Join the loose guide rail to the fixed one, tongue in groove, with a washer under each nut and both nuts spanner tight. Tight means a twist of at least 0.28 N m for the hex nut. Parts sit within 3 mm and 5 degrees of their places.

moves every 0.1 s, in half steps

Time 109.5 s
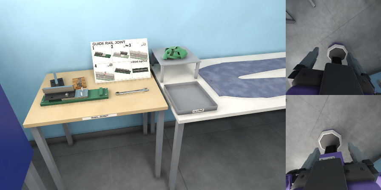C535 R695640314500600500558500582094e769607346 L605621281500600499559501580094e655611232

hold
R500496500 L500496500e500496500
R500488500e500488500 L500488500e500488500
R500474500e500474500 L500474500e500474500
R500460500e500460500 L500460500e500460500
R502446499e499450498 L500444500e496456505
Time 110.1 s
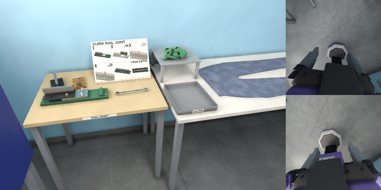C535 R695636314500600500558500582094e769604346 L605618281500600499559501580094e655607232

R502434499e500442496 L500434500e498450505
R500432500e500440496 L500430500e500448504
R500438500e498442496 L500436500e501444502
R500442500e499442498 L500438500e500444500
R500444500e500444500 L498442501e500444500
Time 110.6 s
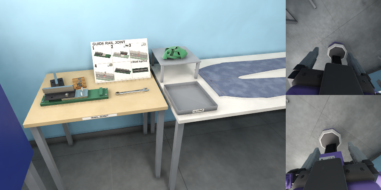C535 R696623314500600500558500582094e769591345 L605604281499600500559500580094e655595233

R500444500e500444500 L498444501e500446500
R500444500e500444500 L498442501e500444500
R500442500e499444498 L498442501e499444498
R500442500e499444498 L498440501e499444498
R500444500e500444500 L498442501e499444498
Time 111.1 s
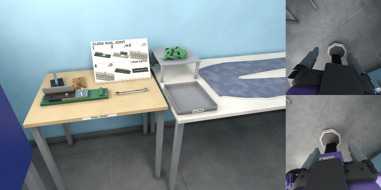C535 R695611314500600500558500582094e769578345 L605593281499600500559500580094e655583233

R500442500e500444500 L500440500e499444498
R500442500e500444500 L501442502e499444498
R500446500e500444500 L501446502e499444498
R501458497e500448504 L498456501e502442495
R500472500e500464504 L498470501e502456495
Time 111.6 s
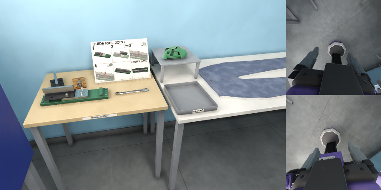C535 R695598314500600500558500582094e769566346 L605580281500600500559501580094e655571233

R500486500
hold
R500498500
hold
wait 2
B505500501
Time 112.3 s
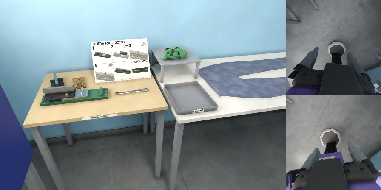C535 R695597314500600500558500582094e769564346 L605578281500600500559501580094e655568232

B512500502
B519500503
B526500505
B533500507
B540500507
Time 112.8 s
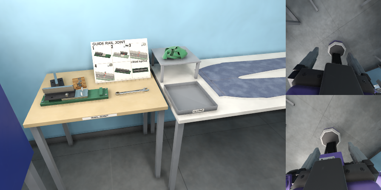C535 R686597319500600500557500582094e759564353 L595578285500600500558501581094e646568238

B546500508
B552501510
B557501511
B562501510
B566501510
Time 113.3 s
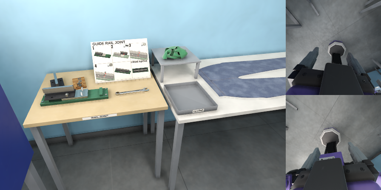C535 R660597333500600500554500584094e732564369 L571578296500600500556501583094e624568250

B569501512
B571501512
B573501512
B575501512
B575501512
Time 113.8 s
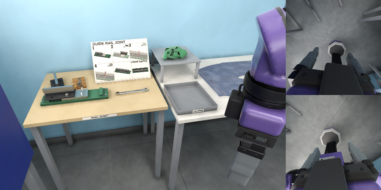C535 R625597351500600500550500587094e695564390 L537578309500600500552501586094e592568266

B574501513
B573501513
B572501512
B569501512
B566501511
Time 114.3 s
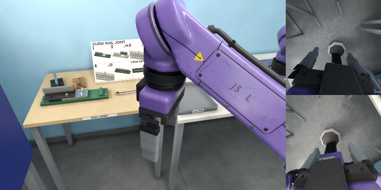C535 R591597365500600500546500589094e656564409 L506578320500600499548501588094e560568280

B562500510
B557500509
B551500510
B546500510
B540500508
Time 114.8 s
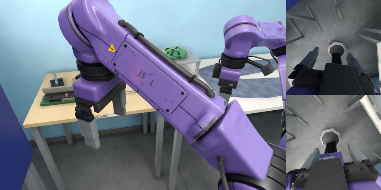C535 R559597378500600500543500590094e627564422 L476578330500600499545501590094e535568290

B533500506
B526500505
B519500504
B512500503
hold
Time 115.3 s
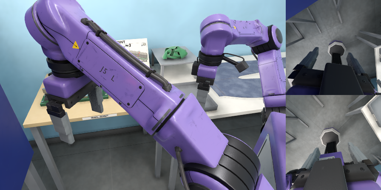C535 R547597382500600500541500591094e613564428 L464578333500600499543501590094e523568294

hold
hold
hold
hold
hold
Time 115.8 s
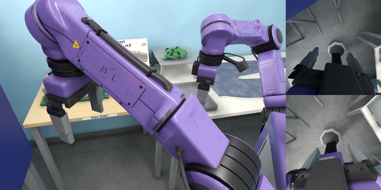C535 R547597382500600500541500591094e613564428 L464578332500600499543501590094e523568294

B503500498
B509500493
B518500485
B528499478
B537499471
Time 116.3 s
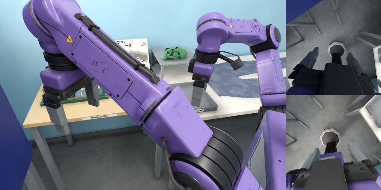C535 R544596387500600500545500589094e611564431 L459577340499600500546500589094e516568301

L495504507 B546499466
B553498460
R499500503 B559498454
B563497450
B567497448
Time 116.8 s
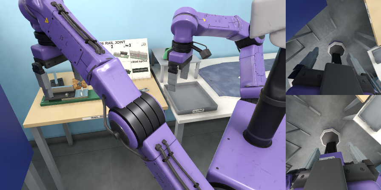C535 R530597410500600500558500582094e603564443 L439578377500600500559500581094e490568329

B570496446
B572496445
L501500502 B572496445
B570496447
B568497449
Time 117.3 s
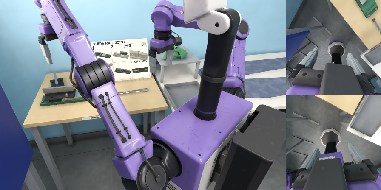C535 R518597444500600500573500568094e597564460 L422578430500600500574500567094e462568372

B564497452
B558497455
B552498459
B545498467
B537499473
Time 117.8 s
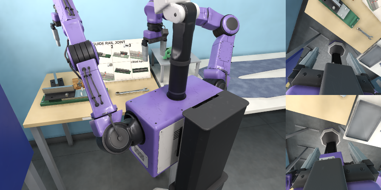C535 R513597471500600500583500556094e594564475 L417578473500600499584501554094e447568409

B528499479
B519499486
R501498493 L501496493 B509499492
L501496493
hold
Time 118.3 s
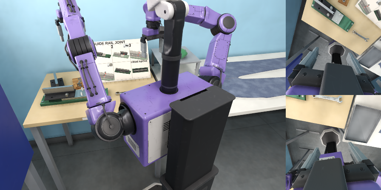C535 R512597479500600500585500552094e593564480 L416578485500600499586501551094e444568420

hold
hold
hold
hold
hold
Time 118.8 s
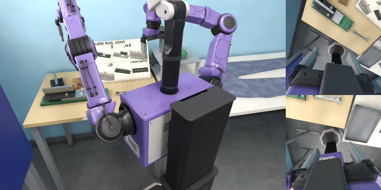C535 R513597479500600500585500552094e593564479 L416578485500600500586501550094e444568420

hold
hold
hold
B500500499
B500500494
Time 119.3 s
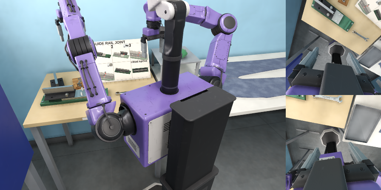C535 R513597479500600500585500552094e593564479 L416578485500600500586501550094e444568420

B501500484
B501500473
L504500503 B502500464
B502500455
R503500501 L504500503 B502500447
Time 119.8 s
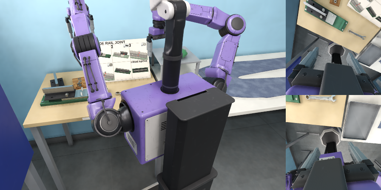C535 R522597481500600500590500543094e602564473 L426578497500600500591500541094e447568429

B502500439
B502500432
B503500427
B503500423
R502500499 B503500419
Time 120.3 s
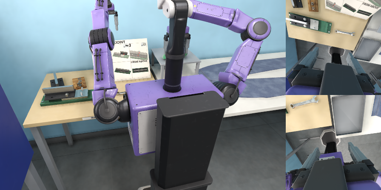C535 R544597481500600500598500519094e619564453 L456578520499600500599501517094e459568450

B503500417
L502498499 B503500416
B503500417
B503500419
B503500422
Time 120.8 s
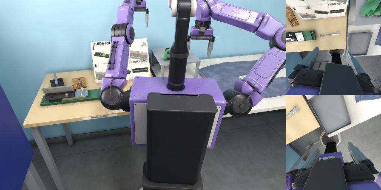C535 R567597475500600500600500492094e633564425 L493578537499600500599501490094e479568470

B503499426
B502499432
B502499439
B502499446
B502499454
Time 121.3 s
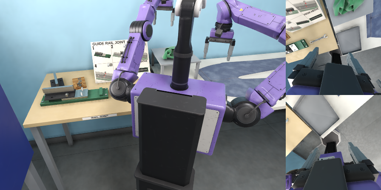C535 R586597463500600500594500467094e638564400 L530578542499600500594501465094e499568481

L496500502 B501499463
L496500500 B501499473
B500499483
R496498502 L496500500 B500499493
L496500500
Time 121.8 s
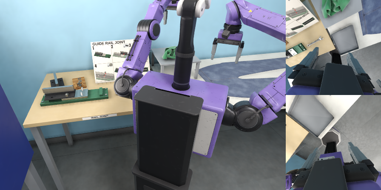C535 R593597457500600500590500457094e638564391 L545578541499600500589501455094e506568483

hold
hold
hold
hold
L476510501502496499460 B500500500
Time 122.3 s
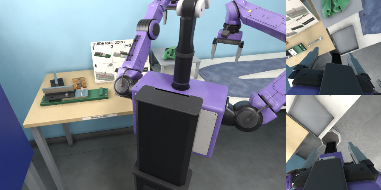C535 R593597458500600500590500457094e638564391 L545578541499600500589501455094e506567483

L451522505504494500460
L430532509509492500460
L415536510511492499500
L401542512513488498500
L386548513513486500500
